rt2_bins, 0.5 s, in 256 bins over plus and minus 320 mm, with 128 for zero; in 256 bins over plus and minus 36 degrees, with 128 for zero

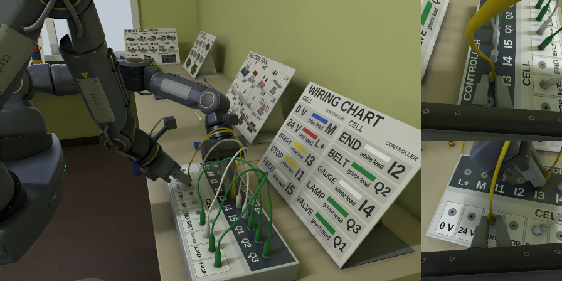R 484 -78 848, 64 19 -74, 29 -96 0, 11. L 590 -139 846, 2 -66 -75, -100 -3 0, 10. Base. Camera 378 -742 1267, 23 88 -42, 97 -26 0

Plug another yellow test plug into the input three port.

0 128 128 128 128 128 128 205 128 128 128 128 128 128 203 128 128 128
